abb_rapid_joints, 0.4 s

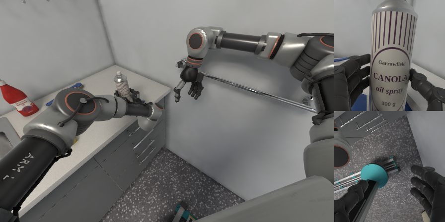R joints 105 46 -103 88 -72 85 -67, 559 -233 307, -5 13 -99, 30 -94 -14, 75, tips 0 -47 145, 23 45 147, 0 46 147, -23 46 147. L joints 89 -15 -135 59 -163 96 38, 764 46 234, 90 40 18, 40 -92 0, 59, tips 0 39 145, 23 -38 146, 0 -37 146, -23 -37 146. Torso joints 726. Base. Camera 129 -22 683, 68 -19 -71, -27 -96 0
T_ROB_R: MoveAbsJ [105.2,45.8,-103.3,88.5,-72.0,85.2,-67.0], vmax, fine, tool0;
T_ROB_R: g_MoveTo 75.3;
T_ROB_R: Set_thumb [0.0,-47.5,144.6];
T_ROB_R: Set_index [23.0,45.3,146.6];
T_ROB_R: Set_middle [0.0,45.5,146.6];
T_ROB_R: Set_ring [-23.0,45.7,146.5];
T_ROB_L: MoveAbsJ [88.6,-14.7,-135.4,59.1,-162.8,95.5,38.1], vmax, fine, tool0;
T_ROB_L: g_MoveTo 58.9;
T_ROB_L: Set_thumb [0.0,39.3,144.6];
T_ROB_L: Set_index [23.0,-37.7,146.3];
T_ROB_L: Set_middle [0.0,-37.3,146.5];
T_ROB_L: Set_ring [-23.0,-36.9,146.3];
Set_torso [725.7];
Set_base [0.0,0.0,0.0];

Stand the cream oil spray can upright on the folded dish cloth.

T_ROB_R: MoveAbsJ [105.1,45.8,-103.3,88.3,-72.0,85.2,-67.1], vmax, fine, tool0;
T_ROB_R: g_MoveTo 75.1;
T_ROB_R: Set_thumb [0.0,-47.1,144.6];
T_ROB_R: Set_ring [-23.0,46.1,146.6];
T_ROB_L: MoveAbsJ [87.6,-14.9,-135.5,57.9,-163.2,95.1,38.2], vmax, fine, tool0;
T_ROB_L: g_MoveTo 44.0;
T_ROB_L: Set_thumb [0.0,14.1,139.0];
T_ROB_L: Set_index [23.0,-23.9,144.4];
T_ROB_L: Set_middle [0.0,-23.5,144.5];
T_ROB_L: Set_ring [-23.0,-23.1,144.3];
Set_base [0.0,0.1,0.0];
